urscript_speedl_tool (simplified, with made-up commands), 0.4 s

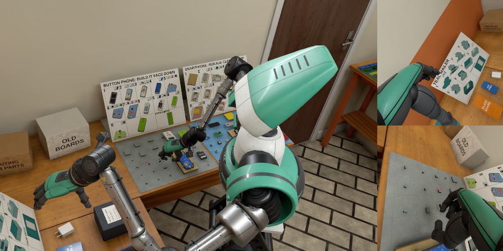R 41 1244 1200, -2 100 8, -99 -3 11, 9, tips 18 30 106, 18 64 108, 6 43 74, -10 40 66, -21 39 60. L -243 805 601, 0 100 0, 100 0 -9, 96, tips 15 12 123, 21 -106 124, 4 -106 125, -13 -107 122, -28 -104 102. Base. Camera 2098, 7 64 76, 99 -11 0

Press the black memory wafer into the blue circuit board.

right: speedl(in_tool([0.009, 0.086, 0.002, 0.08, -0.23, 0.61]), a=5)
right: rq_move(232)
right: set_thumb([0.000, 0.000, 0.000])
right: set_index([0.000, 0.000, 0.000])
right: set_middle([0.000, 0.000, 0.000])
right: set_ring([0.000, 0.000, 0.000])
right: set_little([0.000, 0.000, 0.000])
left: speedl(in_tool([0.000, 0.000, 0.000, 0.00, 0.00, 0.00]), a=5)
left: rq_move(0)
left: set_thumb([0.000, 0.000, 0.000])
left: set_index([0.000, 0.000, 0.000])
left: set_middle([0.000, 0.000, 0.000])
left: set_ring([0.000, 0.000, 0.000])
left: set_little([0.000, 0.000, 0.000])
set_base([0.000, 0.000, 0.000])
